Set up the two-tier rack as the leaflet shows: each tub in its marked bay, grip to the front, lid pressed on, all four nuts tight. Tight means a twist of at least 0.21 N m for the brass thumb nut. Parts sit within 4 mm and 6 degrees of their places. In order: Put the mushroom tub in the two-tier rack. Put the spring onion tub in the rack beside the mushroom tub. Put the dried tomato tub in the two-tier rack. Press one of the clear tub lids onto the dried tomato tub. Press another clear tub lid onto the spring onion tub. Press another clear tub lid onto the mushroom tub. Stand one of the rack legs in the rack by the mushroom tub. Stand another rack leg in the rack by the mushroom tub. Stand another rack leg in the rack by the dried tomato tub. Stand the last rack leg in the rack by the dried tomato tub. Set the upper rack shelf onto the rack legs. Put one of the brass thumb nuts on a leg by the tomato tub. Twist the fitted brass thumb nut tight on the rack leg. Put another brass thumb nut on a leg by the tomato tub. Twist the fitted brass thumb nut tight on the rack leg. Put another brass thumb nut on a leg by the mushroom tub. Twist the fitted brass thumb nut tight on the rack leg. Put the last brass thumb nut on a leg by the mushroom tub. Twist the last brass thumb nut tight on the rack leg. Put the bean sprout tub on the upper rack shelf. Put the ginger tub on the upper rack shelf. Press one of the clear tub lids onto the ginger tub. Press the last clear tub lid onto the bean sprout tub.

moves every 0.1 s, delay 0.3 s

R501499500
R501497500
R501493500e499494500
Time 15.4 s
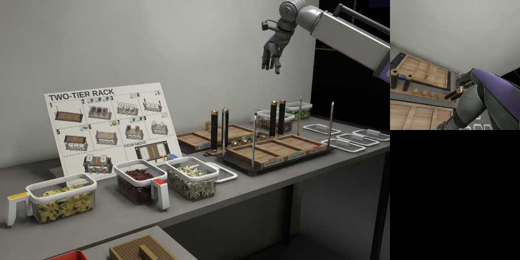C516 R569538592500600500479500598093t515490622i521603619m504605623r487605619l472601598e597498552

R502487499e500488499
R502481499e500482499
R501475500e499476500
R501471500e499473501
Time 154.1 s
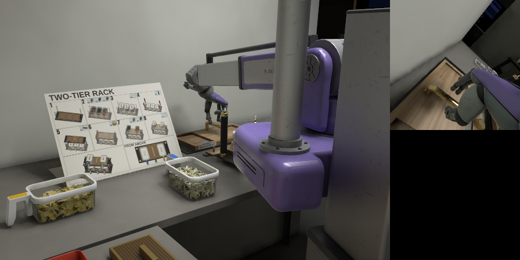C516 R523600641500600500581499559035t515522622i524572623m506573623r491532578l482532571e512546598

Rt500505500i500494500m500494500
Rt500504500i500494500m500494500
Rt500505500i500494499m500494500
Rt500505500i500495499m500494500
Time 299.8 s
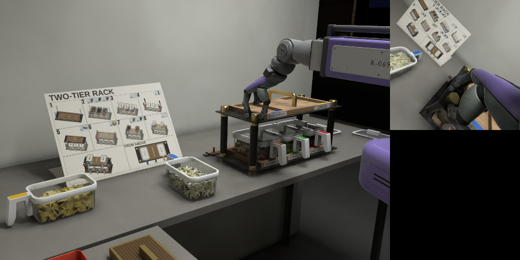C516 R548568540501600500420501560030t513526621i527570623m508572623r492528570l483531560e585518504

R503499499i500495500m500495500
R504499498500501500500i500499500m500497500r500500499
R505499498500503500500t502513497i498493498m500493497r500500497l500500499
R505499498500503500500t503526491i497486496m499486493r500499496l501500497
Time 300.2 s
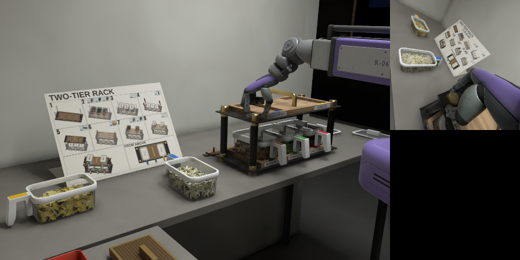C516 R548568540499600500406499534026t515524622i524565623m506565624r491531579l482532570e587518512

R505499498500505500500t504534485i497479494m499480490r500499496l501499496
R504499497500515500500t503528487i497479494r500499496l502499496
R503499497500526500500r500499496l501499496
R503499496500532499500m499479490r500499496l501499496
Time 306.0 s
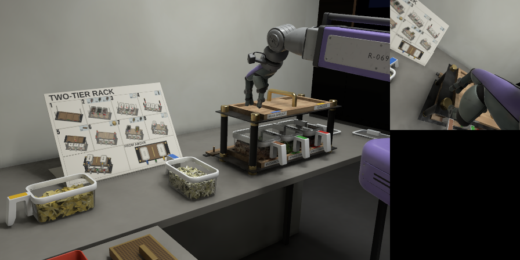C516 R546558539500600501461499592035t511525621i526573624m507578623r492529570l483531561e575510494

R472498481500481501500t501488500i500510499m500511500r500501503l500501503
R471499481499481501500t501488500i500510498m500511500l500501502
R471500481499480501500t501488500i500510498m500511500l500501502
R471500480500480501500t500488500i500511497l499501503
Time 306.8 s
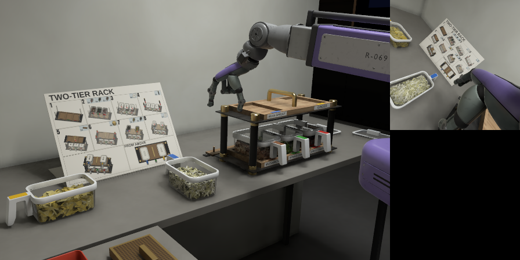C516 R520557523500600501416500555093t515494622i524600620m506604623r492532578l482532570e561509492

R477506485499480501500
R480510487499480500500
R483513488500481500500
R485517490500481501500
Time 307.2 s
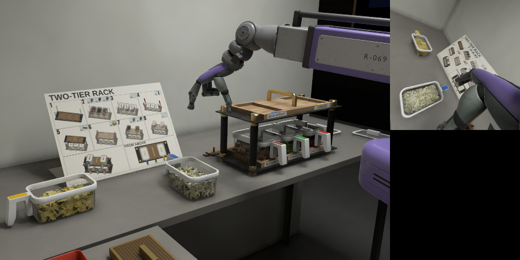C516 R508558516500600500404500529093t515490622i524604619m506605623r492532579l482532570e553510494

R488520491499481501500
R492523494499481500500
R494525495499481500500
R497529497500481500500
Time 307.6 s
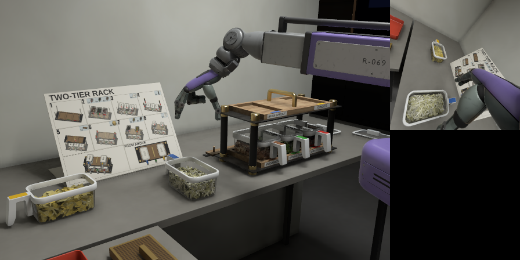C516 R501564511500600501400500501093t515490622i524604619m506605623r492532579l482532570e547516497

R499532499500481500500
R500533500499481500500
R501533500499481500500
R501530499500483500500
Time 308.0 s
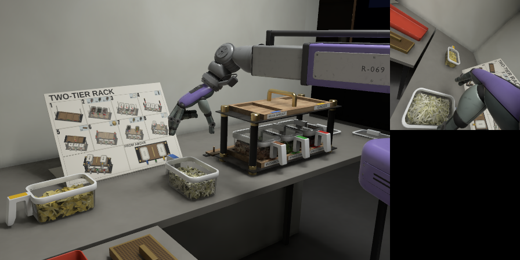C516 R498576509500600500404500474093t515490622i524604619m506605623r492532579l482532570e542526503

R501525500500486501500
R501514500500491500500
hold
hold
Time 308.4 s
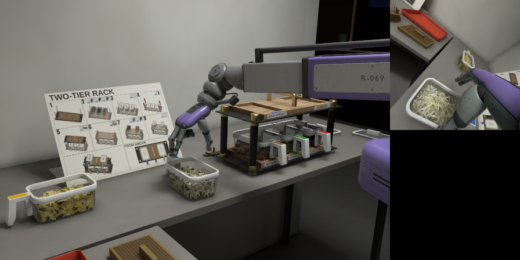C516 R498590509500600500414500450093t515490622i524604619m506605623r492532579l482532570e538537509

hold
Rt500499500i500502499m500500499
Rt500493499i499509496m500505497r499502506l500500502
Rt500483494i498517490m499514492r496521527l497508516
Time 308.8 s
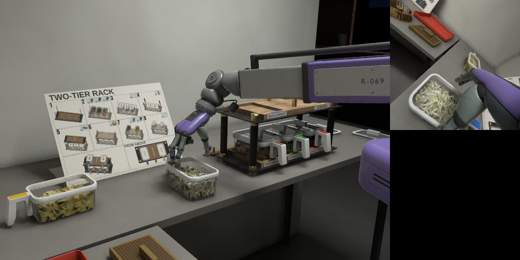C516 R498592509500600500416500445093t515490622i524604619m506605623r492532579l482532570e537539510

Rt500478487i498521485m498521485r494558536l490535532
Rt501480485i498518484m498521484r496590518l486573520
Rt500488488m498513488r497577499l488582493
Ri499506494m499508493r502546488
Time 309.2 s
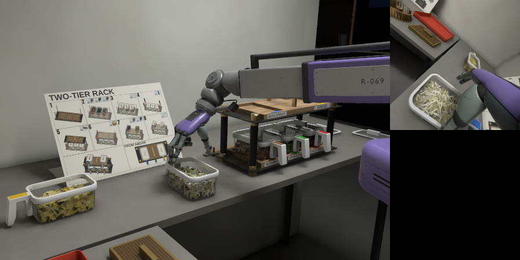C516 R498592509500600500416500445093t515475617i522619611m506617616r488550604l479540586e537538510

Rr502516491l499526479
Ri500501499r502509494l501508490
R502503499t500502501i500495504m500495504r500499502l504495506
R502509499t500506504i500491507m500491507r500494506l504491511
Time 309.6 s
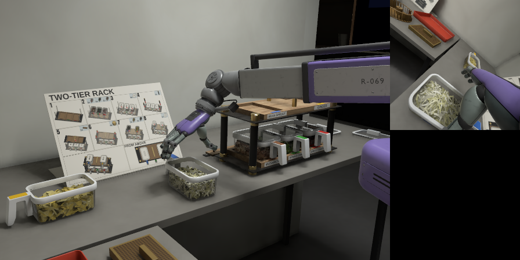C516 R498592509500600500416500445093t515463605i521631599m504632603r487627604l467621581e537538510

R502513500t500509507i500489510m500489510r500488510l503490511
R501515500t500510508i500488509m500489509l501497504
R501515500t500504504i500495504m500496504r500494504l500497503
R501514499t500502502i500495503m500495503r500495504l500496504
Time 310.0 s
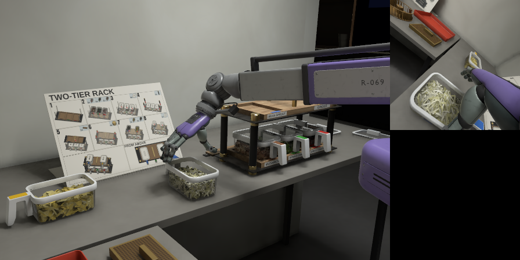C516 R499596509500600500416500445093t515468609i521623606m504624610r488624608l471614588e537541510

R501509499t500504502i500496503m500495503r500495503
R501504499r500495503l500496504
Rt500505501i500496503m500495503r500494504l500495503
Rt500503501i500495503m500496503r500496503l500496503
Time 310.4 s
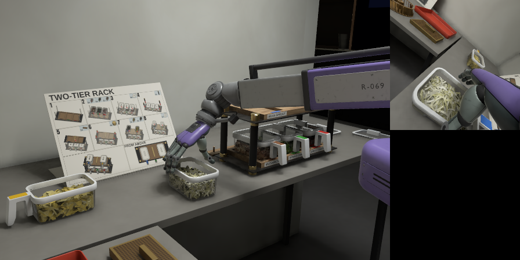C516 R499602509500600500416500445093t515474614i521615612m504617615r488616613l471610592e537547510

R501499500t501504502i500495503m500496503r500496503l500496503
Rt501505503i500495503m500496503r500494503l500496503
Rt500505503i500496503m500495503r500493502l500495503
Rt500505503i500499501m500495503r500498501l500495503
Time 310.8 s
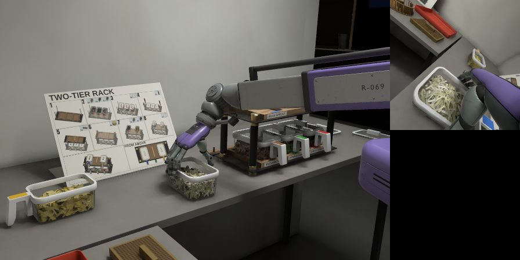C516 R499602509500600500416500445093t514479616i521611615m504612619r488611617l471605596e537547510

Rt500505502i500501499m500494502
Rt500504502i500501499m500494501l500499501
Rt500506502m500495500
Rm500501500l501498501
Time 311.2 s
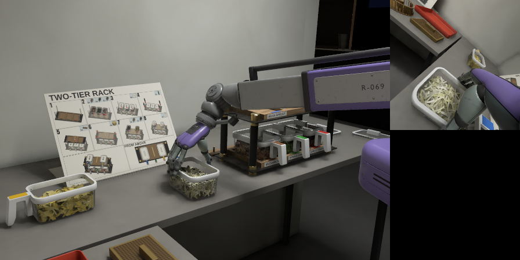C516 R498602509500600500416500445093t515485620i521608617m504606623r488607619l471599600e537547510

Rt500508502i500493503m500498501r500497501
Rt501523503i500486505m500493501r500494502l500499501
Rt502538501i500479505m500486501r500493503
Rt502543500i500478505m500486501
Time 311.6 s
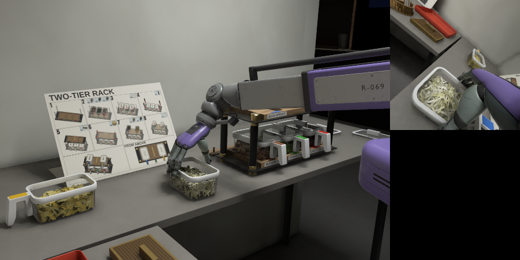C516 R499602509500600500416500445093t515488621i521608617m504605623r488608618l472598600e537547510

Rt502544500i500478505m500486501r500494502
Rr500492502l500499500
hold
Rr500493502
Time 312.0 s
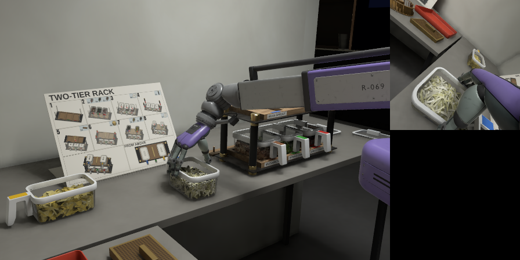C516 R499602509500600500416500445093t515490622i521605618m504602623r488607619l471598601e537547510

hold
R501500500500501501500
hold
hold
R501490500500502500500
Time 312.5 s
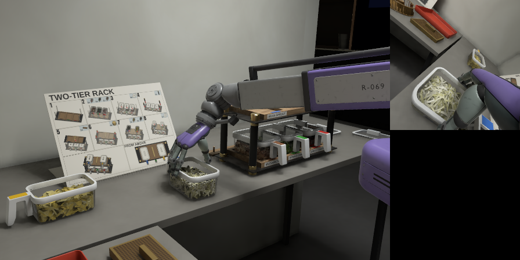C516 R499602509500600500416500445093t515490622i521605618m504603623r488605619l472597601e537547510

R502479501500504500500
R504471502500510501500
R506470504500515501500t499543499m500485501
R507471505500518500500
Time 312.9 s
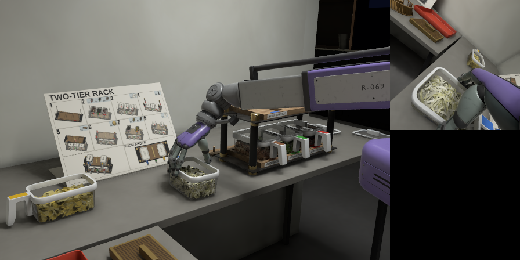C516 R499600509500600500415500447093t516490622i521605618m504602623r488605619l472597601e538543510

R506472506500520500500
R506473505500520500500
R507473505501519500500
R507473505501519500500
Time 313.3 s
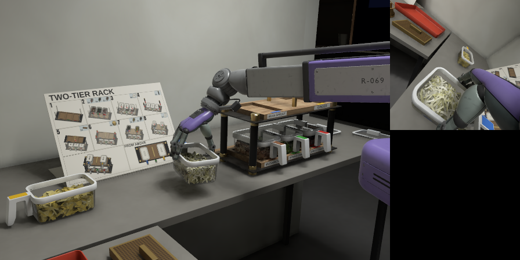C516 R501588511500600500406500467093t516490622i521606618m504602623r487605619l472597601e544534506

R506473505500519501500
R506473505500519501500t498542499m501485501r501494502
R506473505501519500500
R506473505501519500500
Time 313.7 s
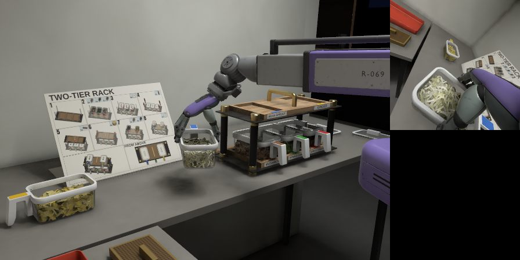C516 R503577514500600500400500495093t516490622i521606618m504603623r487605619l472597601e549525501

R507473505500519500500
R507473505500519500500
R507475506501519500500
R508476507501519500500
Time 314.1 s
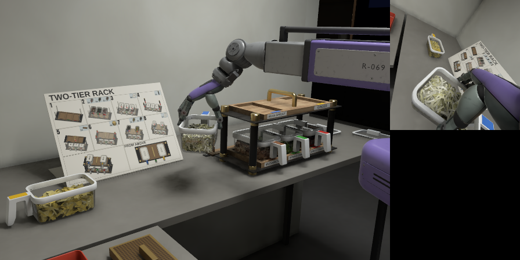C516 R505567516499600500403499523093t515491622i521606618m504603623r488606619l472597601e552516495

R509478507501519500500
R510480508500519500500
R510481510500519500500
R511483511500519500500
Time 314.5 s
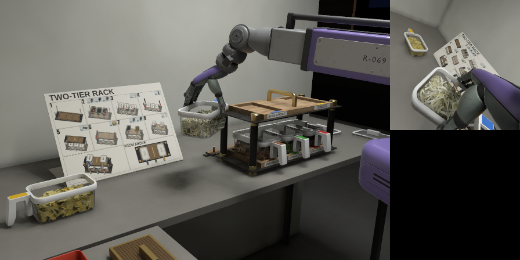C516 R508557519500600500413499549093t515490622i521606618m504603623r488606619l472597601e553508491

R512485511501519500500
R514487512501519499500
R514489514500519499500
R515491515500519500500
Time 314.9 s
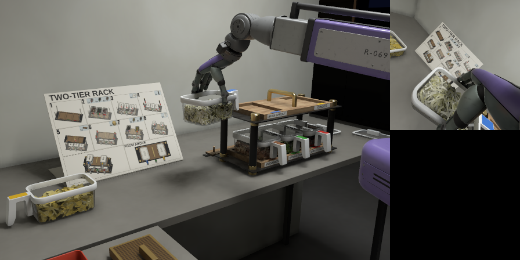C516 R512550523499600500430500571093t515490622i521606618m504603623r488606619l472597601e553503489

R516492515501519500500
R517494516501519499500
R518495517500519499500
R519497518500519500500
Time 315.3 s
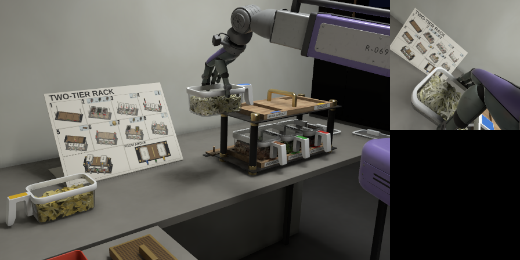C516 R518546529499600500452499588093t515490622i521606618m504603623r488606619l472597601e553500490

R520498519500520500500
R519499519500519499500t498541499i499479505m500484501
R519499519500519499500
R519499519501519499500
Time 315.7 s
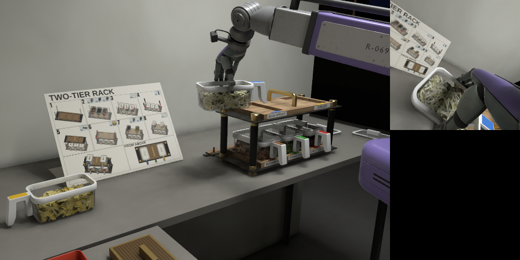C516 R525544537499600500479499598093t515490622i521606618m504603623r488606619l472597601e553499493

R519499519501519500500
R519499519500519500500
R520498519500519499500
R520498519500519499500
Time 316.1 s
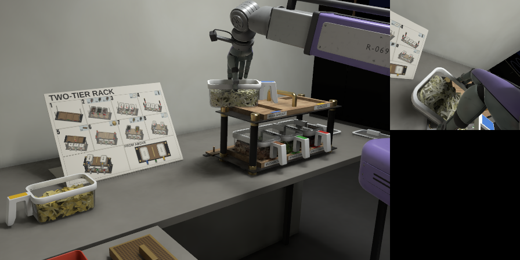C516 R533544545500600501507499600093t515491622i521606618m504603623r488606619l472597601e552499499

R520498518500519500500
R519499518500519500500
R519499518500519499500
R518499518500520499500
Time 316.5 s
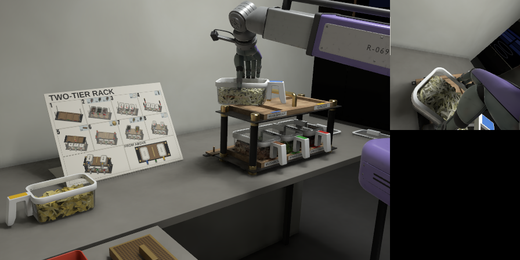C516 R541545553500600500534500594093t515491622i521606618m504603623r488606619l472597601e552498508

R518500517500519500500
R518501517501519500500
R517503516500519500500
R513505513500519499500
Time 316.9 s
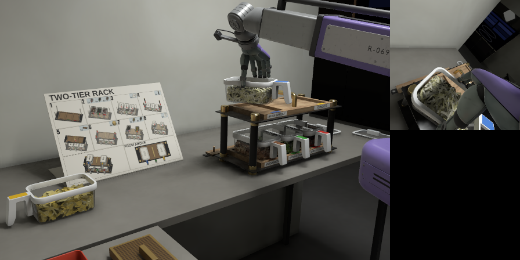C516 R548545560500600500559500581093t515491622i521606618m504603623r488606619l472597601e551499518

R511507510500517499500
R507504505500510500500
hold
hold
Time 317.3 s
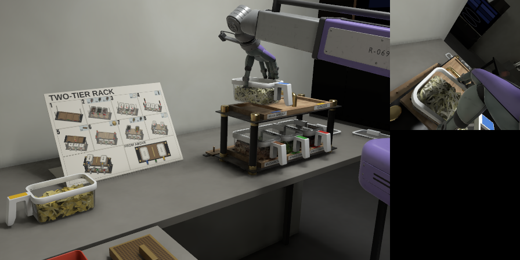C516 R554547567501600500579499562093t515491622i521606618m504603623r488606619l472597601e549501528

hold
hold
R501503499501499501500
R502508499501498502500
R502510499t499540499i499479505m501483501
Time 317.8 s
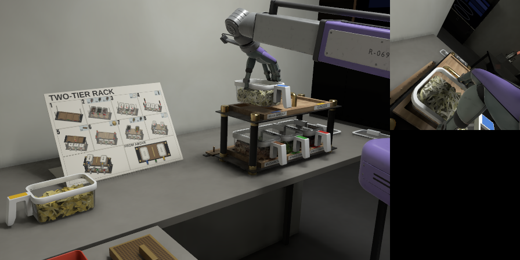C516 R555548568500600500582500557093t515491622i521606618m504603623r488606619l472597601e549501529

R502510499t499530501i500485504m501487501r500495502l501499501
R501508499t499510502i500495502m500496501r500498501l500500501
R501505499t500499500i500501500m500501500r500500499l500501500
R501502499r500500499
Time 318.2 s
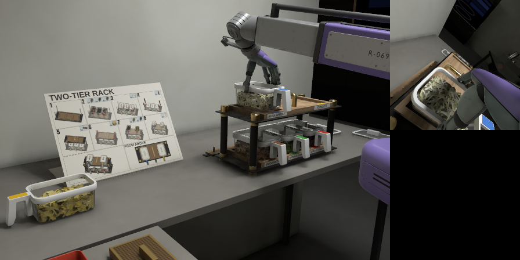C516 R555552568499600501581501559093t515491622i521606618m504603623r488606619l472597601e550505528

Rt500500499i500501500m500501500r500501499l500501499
Rt500501500m500501500l500501499
Rt500498498i500503498m500503499r500504498l500504497
Rt501493496i500509494m500509495r500506497l501506496
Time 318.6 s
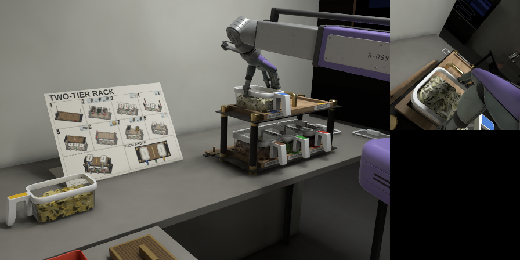C516 R555554568499600501581500558093t515487622i521608617m504604623r488607618l472597601e550506528

Rt498493495i500506494m500508495l500511493
Rt499496498i500502498l500508495
Ri500497500m500501499
Rt501501501i500497502
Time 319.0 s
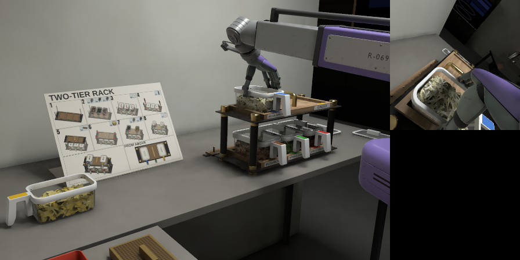C516 R555555568499600501581500558093t516484619i521614615m504610620r488612616l472602598e550507528

R502494500
R502485500
R501479499
R501478499
